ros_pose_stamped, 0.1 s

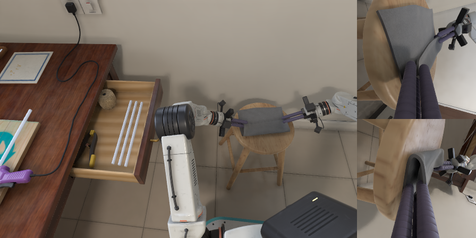R 675 -148 470, -16 89 -42, -89 6 46, 9. L 641 46 472, 16 -89 -42, 8 -42 91, 9. Camera -5 210 1460, 55 13 -83, 12 -99 -8
right_pose: {position: {x: 0.6746, y: -0.1483, z: 0.4696}, orientation: {x: -0.481, y: 0.692, z: 0.488, w: 0.226}}
right_gripper: {position: 0.0087}
left_pose: {position: {x: 0.6406, y: 0.0456, z: 0.4717}, orientation: {x: 0.841, y: 0.074, z: 0.045, w: 0.535}}
left_gripper: {position: 0.0086}

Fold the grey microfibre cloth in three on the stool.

right_pose: {position: {x: 0.6766, y: -0.1480, z: 0.4684}, orientation: {x: -0.482, y: 0.692, z: 0.488, w: 0.226}}
right_gripper: {position: 0.0046}
left_pose: {position: {x: 0.6425, y: 0.0460, z: 0.4697}, orientation: {x: 0.840, y: 0.073, z: 0.045, w: 0.535}}
left_gripper: {position: 0.0044}
